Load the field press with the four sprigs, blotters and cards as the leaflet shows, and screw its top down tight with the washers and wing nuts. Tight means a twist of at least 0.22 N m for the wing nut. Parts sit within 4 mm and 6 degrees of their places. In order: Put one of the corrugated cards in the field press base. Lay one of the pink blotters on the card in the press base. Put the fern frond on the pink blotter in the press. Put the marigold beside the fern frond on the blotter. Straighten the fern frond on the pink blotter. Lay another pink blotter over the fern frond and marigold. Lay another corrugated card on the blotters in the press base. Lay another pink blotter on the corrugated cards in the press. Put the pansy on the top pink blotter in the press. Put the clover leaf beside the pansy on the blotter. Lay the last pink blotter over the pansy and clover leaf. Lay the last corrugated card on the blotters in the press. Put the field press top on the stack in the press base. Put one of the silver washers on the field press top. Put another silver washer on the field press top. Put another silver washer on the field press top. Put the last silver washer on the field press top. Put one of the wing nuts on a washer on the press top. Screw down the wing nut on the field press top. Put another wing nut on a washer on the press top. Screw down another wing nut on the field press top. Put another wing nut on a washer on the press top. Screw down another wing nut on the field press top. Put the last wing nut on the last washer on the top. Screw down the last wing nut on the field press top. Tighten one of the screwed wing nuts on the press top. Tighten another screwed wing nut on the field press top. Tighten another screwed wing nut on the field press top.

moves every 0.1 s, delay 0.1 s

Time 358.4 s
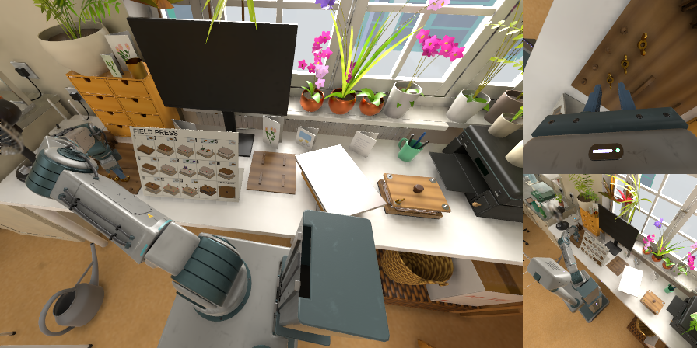C553 R344679386499600498437500578030e392589319 E420553

R500519500
R499518500
R499516500
R500515500
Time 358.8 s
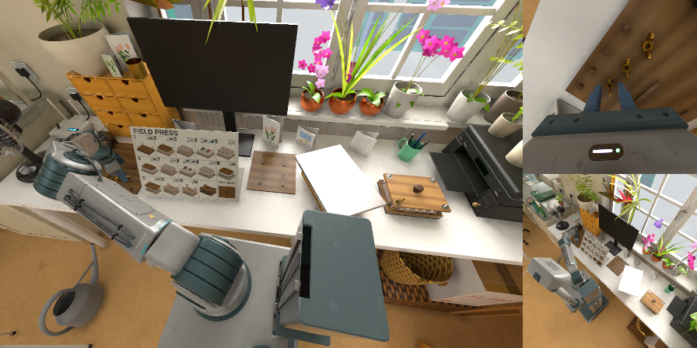C553 R344687386499600498436500577030e391593320 E420553

R500509500
R500503500
hold
R500500500500500500470
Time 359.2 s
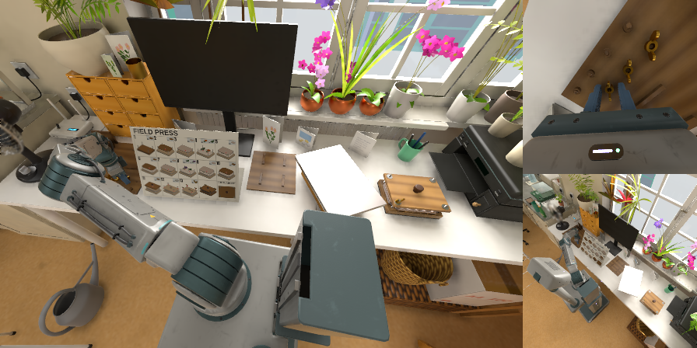C553 R344690386499600498436500577030e391596320 E420553

hold
hold
hold
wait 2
R502487497500499500500
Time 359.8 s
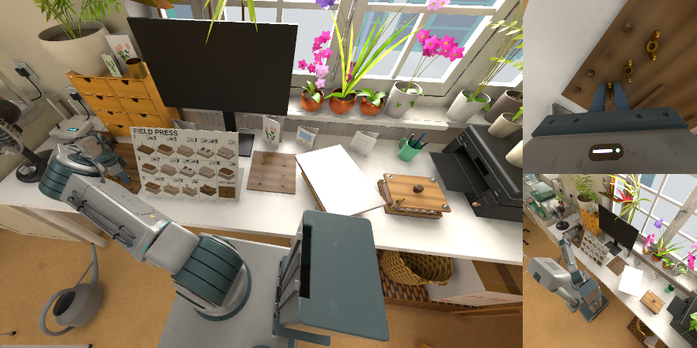C553 R344690386499600498436500577015e391596320 E420553

R505474491500498500500
R514465476500493500500e499456472
R524465461500489500500
R533465455500487500500
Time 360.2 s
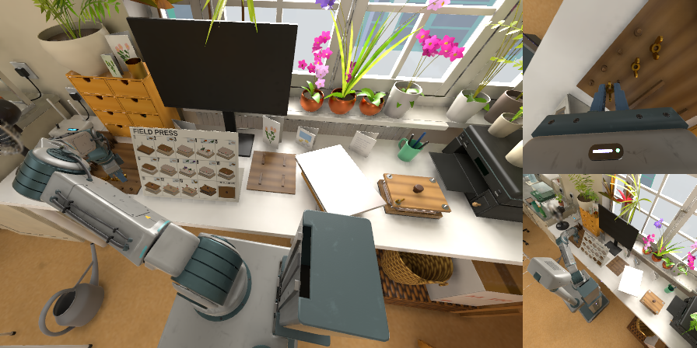C553 R348680379498600498431500573015e391586315 E420553

R541467457500487499500
R552474469499489499500
R560479481499491499500
R567483492500494499500
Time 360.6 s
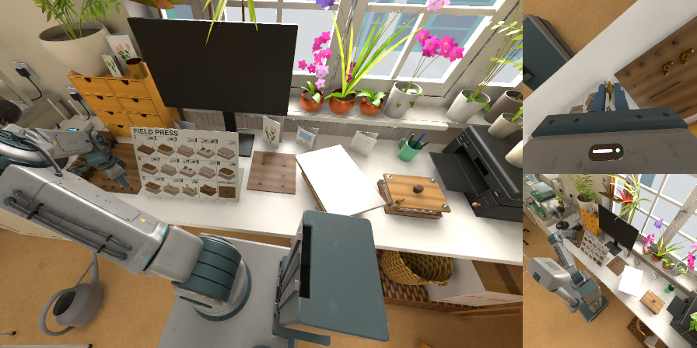C553 R366668364498600498420500560015e398561301 E420553

R570484498500495499500
R569486500500496499500
R567487502500496499500
R568488503500496499500
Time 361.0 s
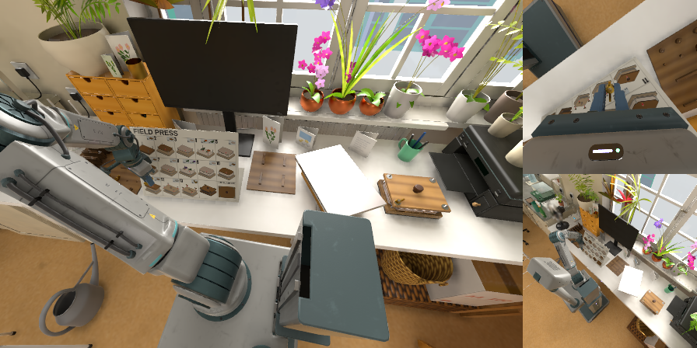C553 R394661362499600498416500554015e411545301 E420553

R569488503499496499500
R570488503499496500500
R569488503500496500500
R570487503500495499500
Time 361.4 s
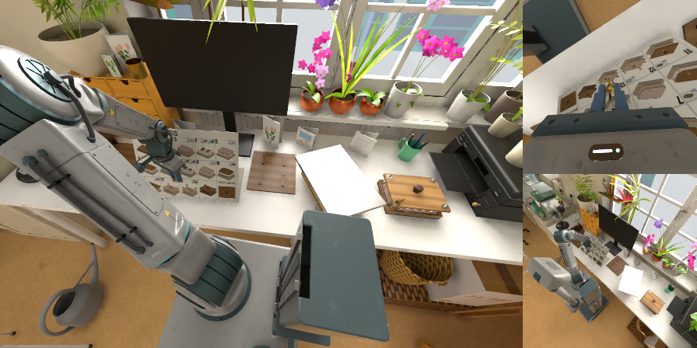C553 R422657364498600498413500549015e427536304 E420553

R570486502500495499500e532487504
R569487502500496499500
R568488501500496499500
R568489501500496500500
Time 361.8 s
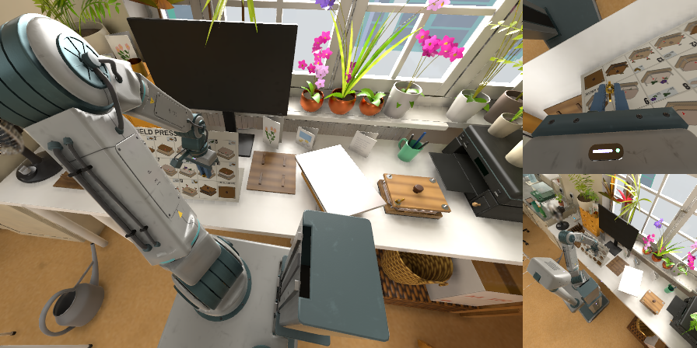C553 R451651365499600498410500543015e441529306 E420553

R569488500500496500500
R569488500500496499500
R569487501500496499500
R568487501500496499500
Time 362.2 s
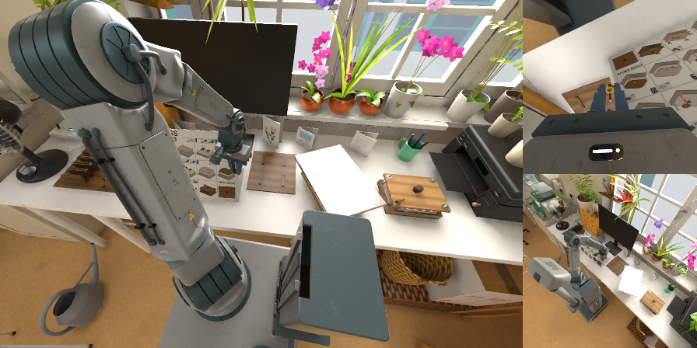C553 R479646365499600498407500538015e454526308 E420553

R568488501500496500500
R568489502500496500500
R568490505500496499500
R569492507500496499500
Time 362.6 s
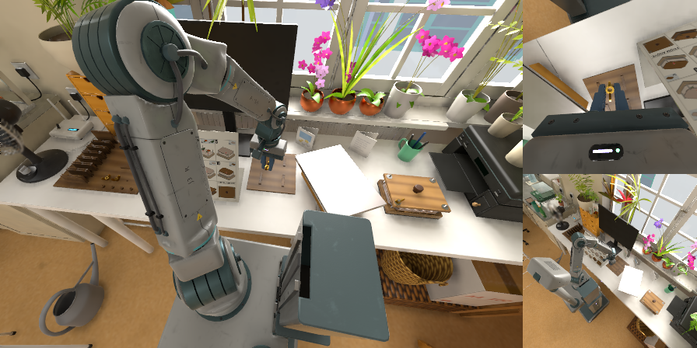C553 R508641365499600498405499532015e464527314 E420553

R569495508500495499500
R571501511500495500500
R571506515500495500500
R569511517500495499500
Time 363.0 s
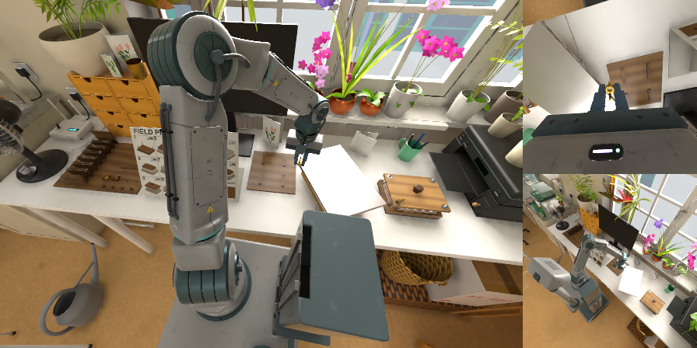C553 R537640369499600498403500526015e476533326 E420553

R566514517501495499500
R563517519501495499500
R560520522501495500500
R556524525500495500500e543546525
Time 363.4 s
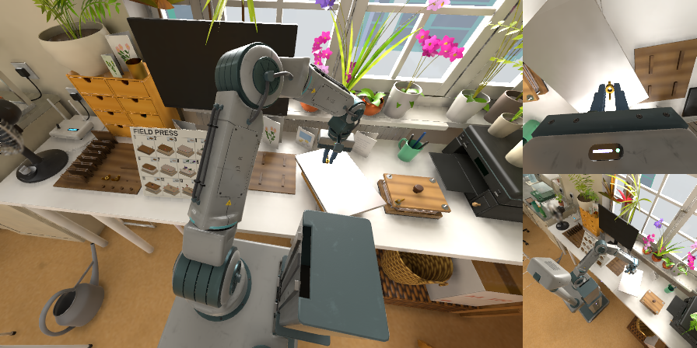C553 R564646377499600498402500518015e494546339 E420553

R552526526501496499500
R541523522501497499500
R528516516501498499500
R514508509501498499500
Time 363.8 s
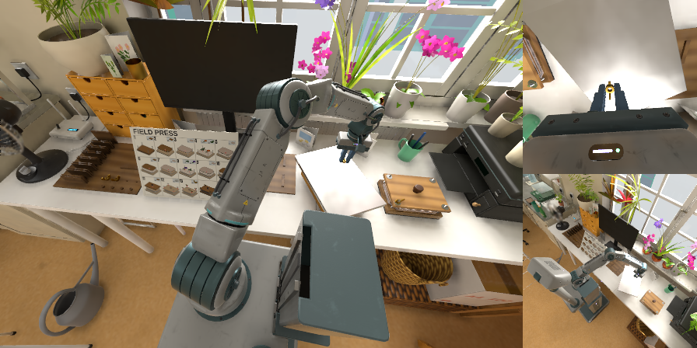C553 R584656386499600497401500513015e512565347 E420553

hold
hold
hold
hold
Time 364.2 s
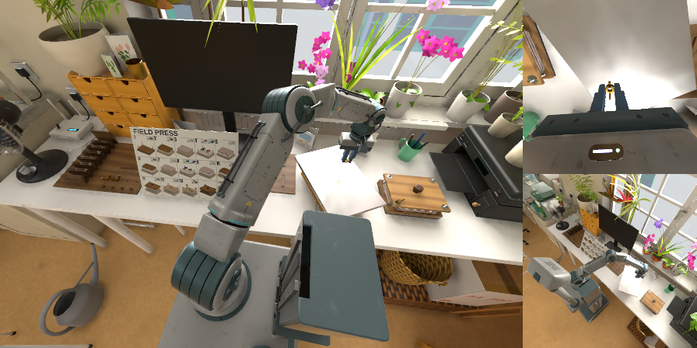C553 R586658387500600498401500511015e515569348 E420553

hold
R499499501
hold
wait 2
B497500500
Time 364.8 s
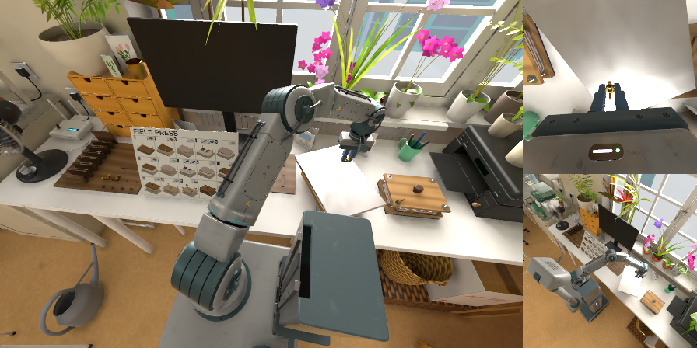C553 R586657388500600498401500511015e515569348 E420553

B487500500
B472500500
B457500500
B447500499
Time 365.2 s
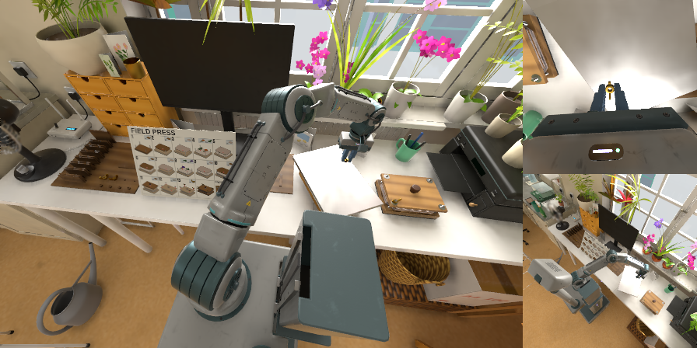C553 R586657387501600498401501511015e516569348 E420553

B440500499
B437500499
B438500500
B444500500
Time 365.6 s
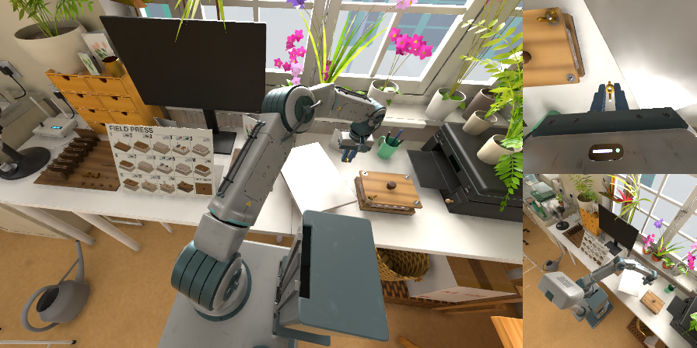C553 R586657388500600498401500511015e515569348 E420553

B453500500
B465500500
B480500500
hold
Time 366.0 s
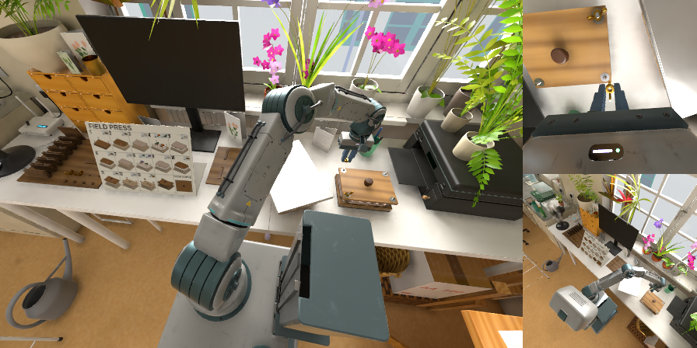C553 R586657388500600498401500511015e515569348 E420553

hold
hold
hold
hold
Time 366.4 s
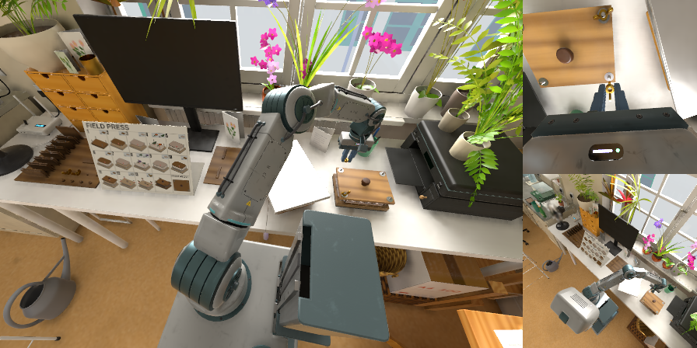C553 R586657388500600498401500511015e515569348 E420553

hold
R501509502
R501517503
R501522503500501500500
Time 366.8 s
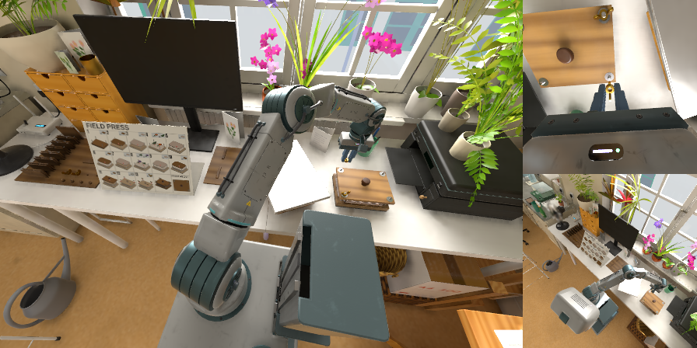C553 R586658388500600498401500511015e515570348 E420553

R501521502
R500519500
R499515500
R499508500
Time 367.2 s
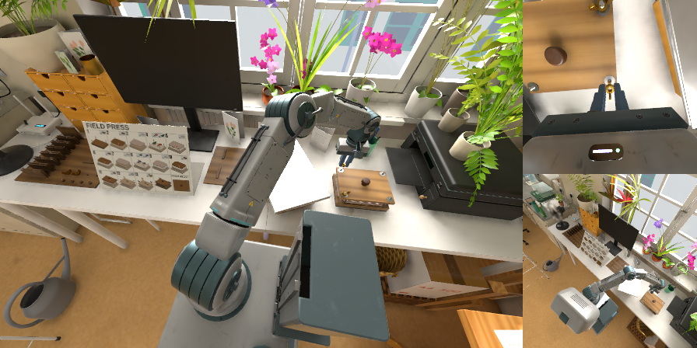C553 R586668389500600498401500512015e517575350 E420553

hold
hold
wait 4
R501500499
R501502499
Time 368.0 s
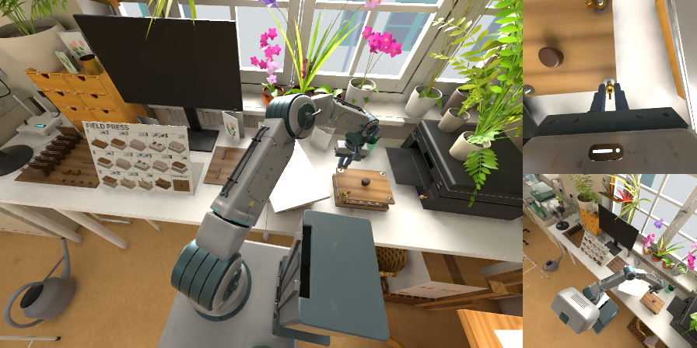C553 R586669389500600498401500512015e517575350 E420553

R501504499
R500507499
R500508499
R500508500
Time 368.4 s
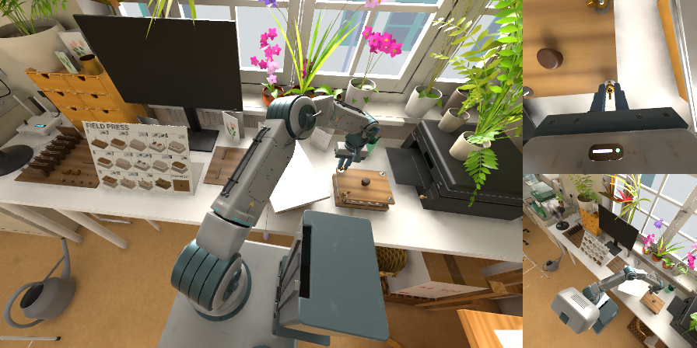C553 R587671388500600498401500512015e518576350 E420553

R499505500
hold
hold
R499501499500500500527
hold
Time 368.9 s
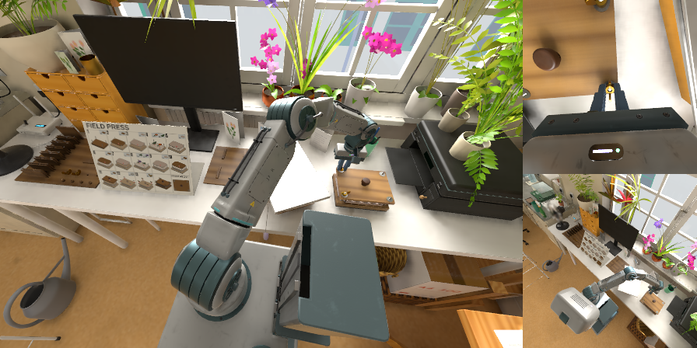C553 R587673388500600498401501512015e518577350 E420553

R500501500
hold
R502498500
R505493499
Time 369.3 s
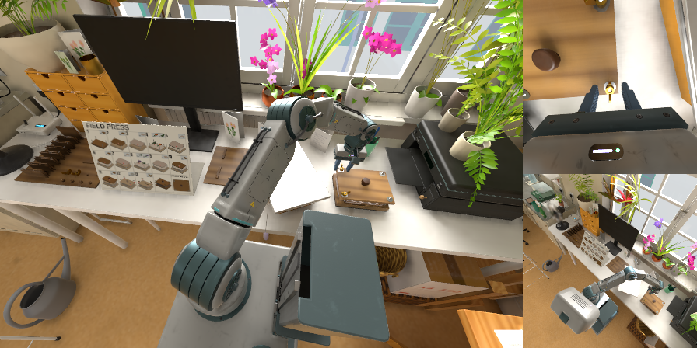C553 R587673388500600498401500512042e518577350 E420553

R508491504
R511494515
R515499517
R521501509
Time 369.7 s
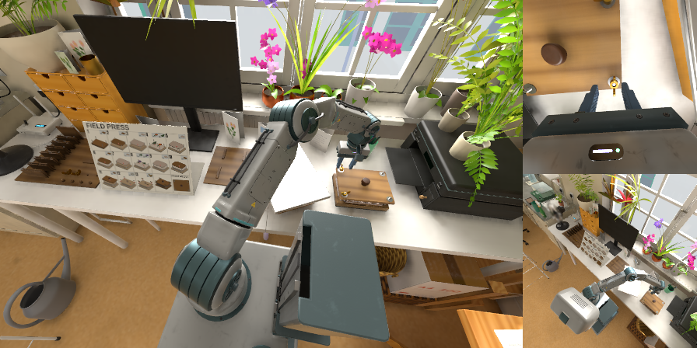C553 R590670391500600498401500512042e520579350 E420553

R521500495
R518501483
R509501475
R497500471
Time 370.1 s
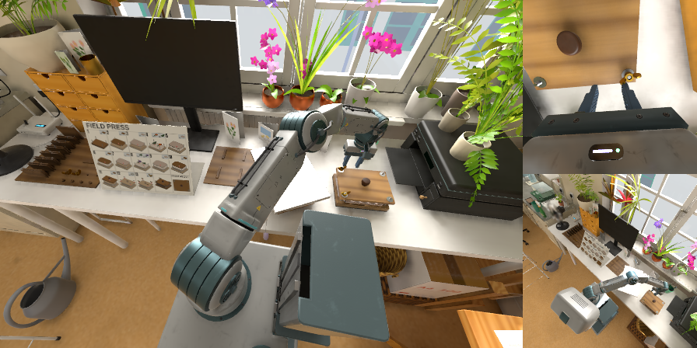C553 R598671389500600498401500512043e527583347 E420553

R486499477
R478499488
R477499503
R480499516
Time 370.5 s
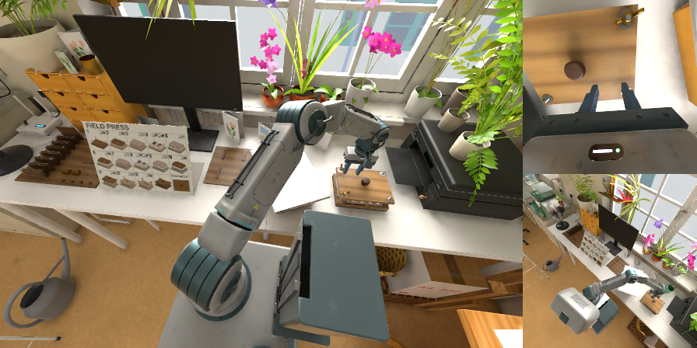C553 R593671382501600499401501513041e522576347 E420553

R489499526
R501499530
R512499525
R520500514
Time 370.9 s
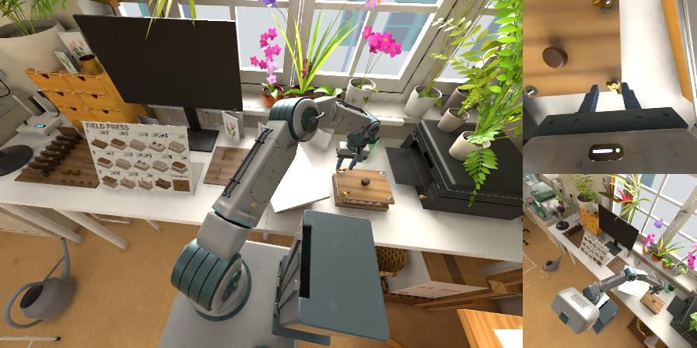C553 R589671390501600498401501512042e520578350 E420553

R522500499
R520500486
R512500476e502492495
R502500470
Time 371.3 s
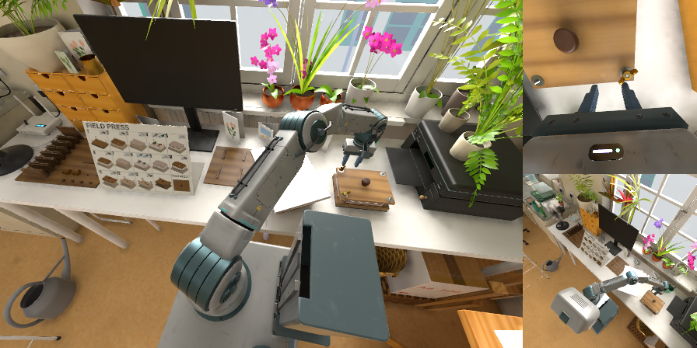C553 R596671391500600498401500512043e526585348 E420553

R490500474
R481499482
R477499498
R479499513
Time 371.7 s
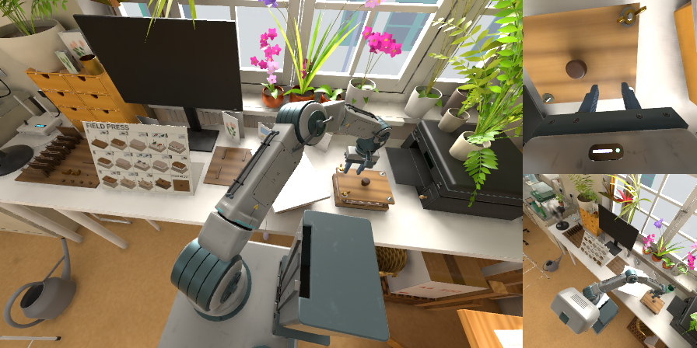C553 R593671382500600499401501512041e520575348 E420553

R487500523
R497500529
R507501527
R518501519
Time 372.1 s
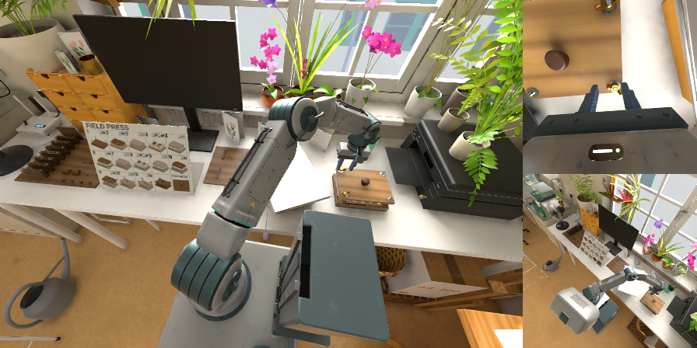C553 R589671389500600498401501512042e519578350 E420553

R523501503
R523500489
R515500478
R505499471
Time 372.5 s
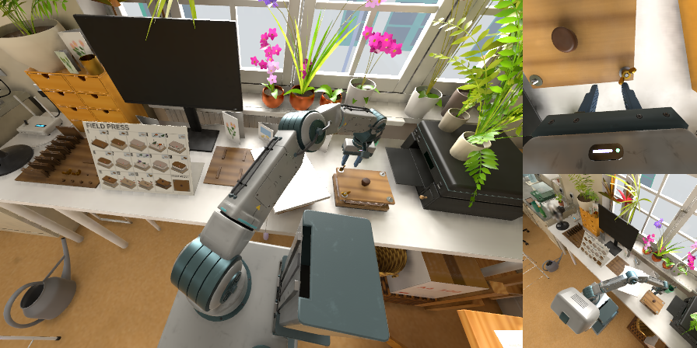C553 R596671392500600498401500512043e526586349 E420553

R493499472
R483499479
R478500494
R477500508
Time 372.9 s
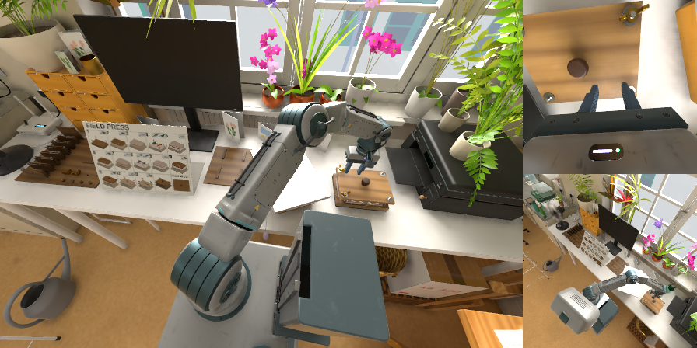C553 R595671382500600499401501512042e523577347 E420553

R483500520
R493500529
R506500529
R517501523
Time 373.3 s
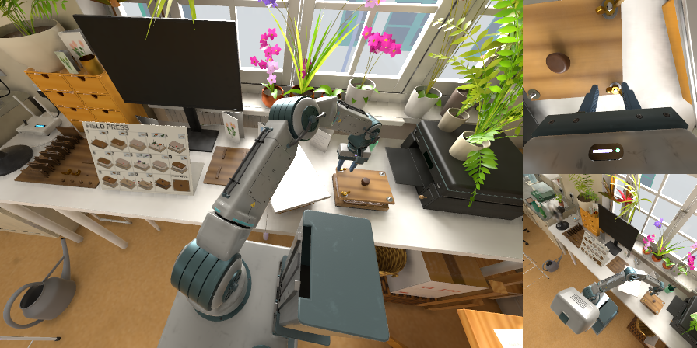C553 R589671388501600498401501512042e520577350 E420553

R522501507
R522501493
R517501482
R509501473e500488495
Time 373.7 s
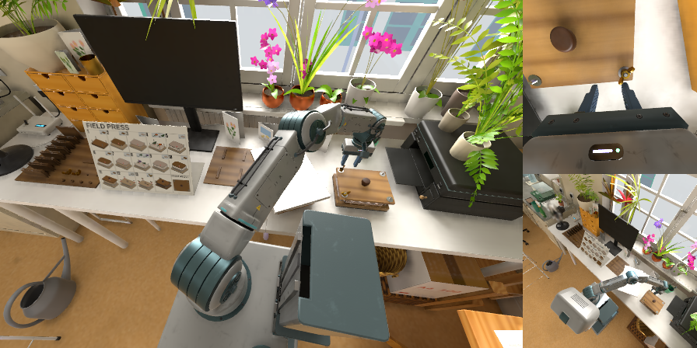C553 R596671392500600498401500512043e526586349 E420553

R497499472
R486499477
R478499490
R476499503
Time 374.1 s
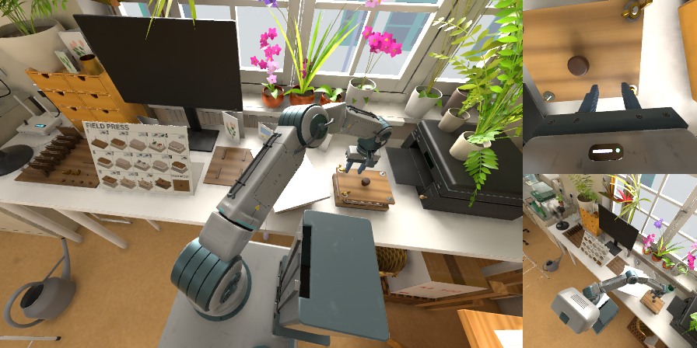C553 R596671383500600499401500512042e524578347 E420553

R481499516
R489499526
R501500529
R512500526
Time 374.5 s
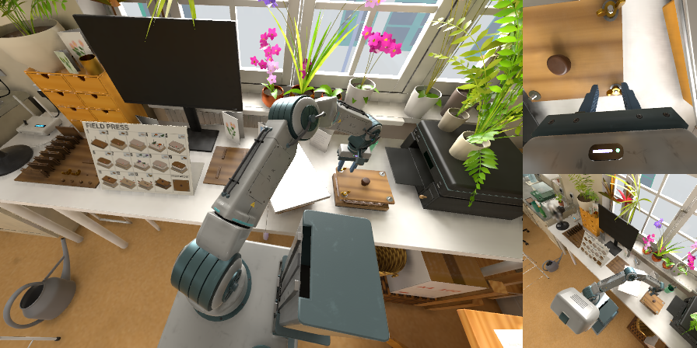C553 R589671387501600498401501512042e519577350 E420553

R520500511
R523499496
R518499491
hold
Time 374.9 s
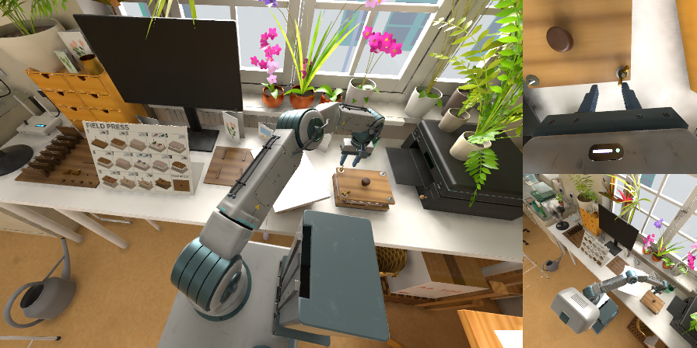C553 R595671393500600498401500512043e525585349 E420553

R503500497
hold
hold
R498489498
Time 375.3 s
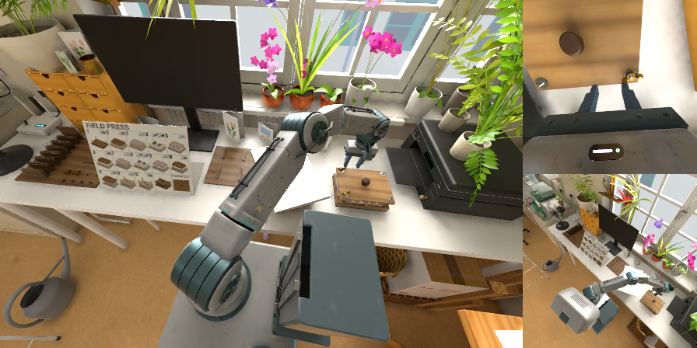C553 R597671391500600499401500512042e527585348 E420553

R494479497
R486474496
R480477494
R478480494
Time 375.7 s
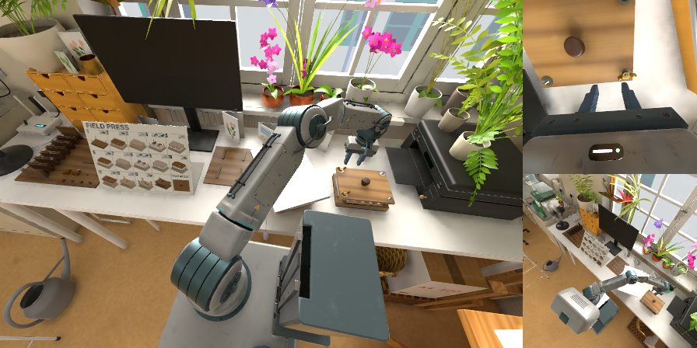C553 R595664390500600499401501512042e523579348 E420553

R481483495
R488490497
hold
hold
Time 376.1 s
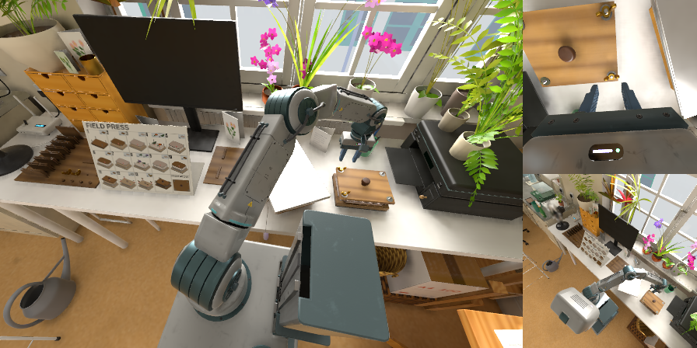C553 R587657388501600499401501512042e516569347 E420553

hold
hold
B501500500
B507500500
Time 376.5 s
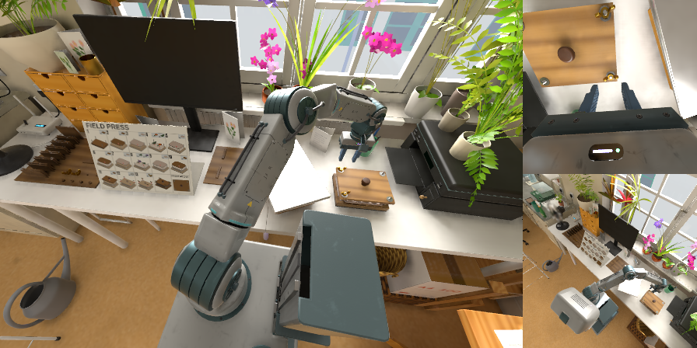C553 R587658388500600498401501512042e516569347 E420553

B518500500
B532500500
B545500500
B555500499
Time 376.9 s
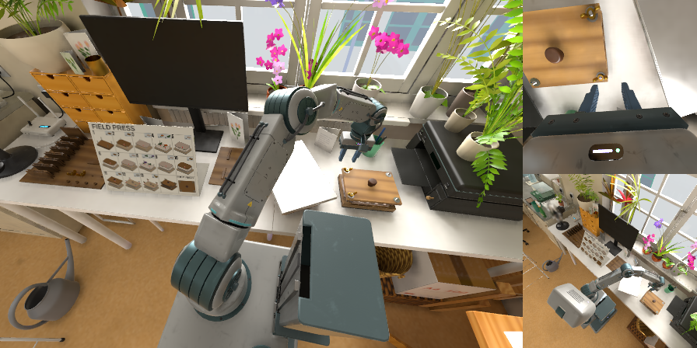C553 R587658388500600498401500512042e518569347 E420553

B562500499
B565500499
B566500499
R500500500 B564500499
